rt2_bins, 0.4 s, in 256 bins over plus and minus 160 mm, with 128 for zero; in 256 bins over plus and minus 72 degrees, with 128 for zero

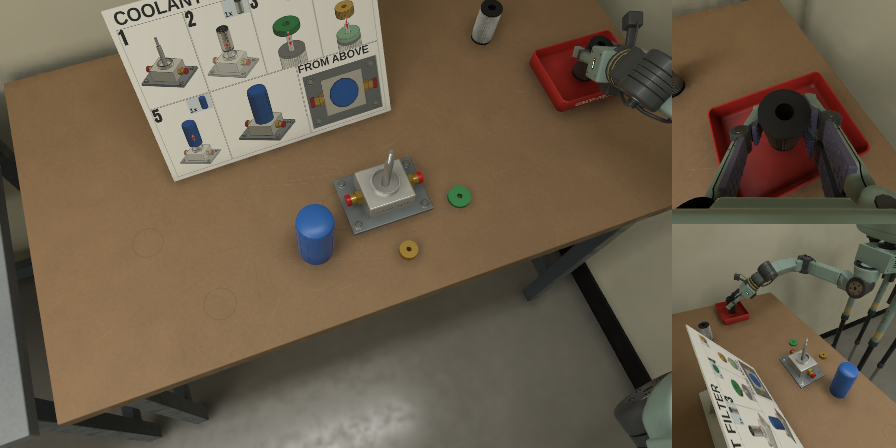R 867 -161 67, 73 -19 -65, -24 -97 1, 39. Base. Camera 260 433 883, 38 -7 -92, -16 -99 1

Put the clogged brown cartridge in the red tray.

0 128 128 121 128 128 128 190 128 128 128
